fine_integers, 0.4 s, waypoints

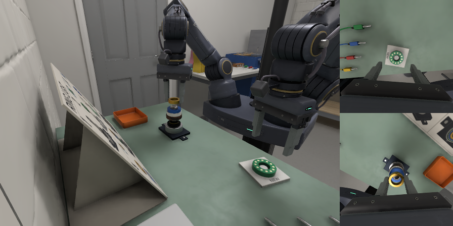R 464 -116 1015, 0 0 -100, 49 -87 0, 41. L 442 203 983, -1 0 -100, -35 -94 0, 79. Base. Camera 875 302 1223, -62 -67 -41, -73 68 0
46431,-11611,101540,30361,8029,51,4085,44237,20296,98336,-30925,5504,89,7900,0,0,0

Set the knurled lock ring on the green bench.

43057,-15888,102335,31385,1340,43,3112,44234,20319,98336,-30928,5504,89,7900,7,3,1
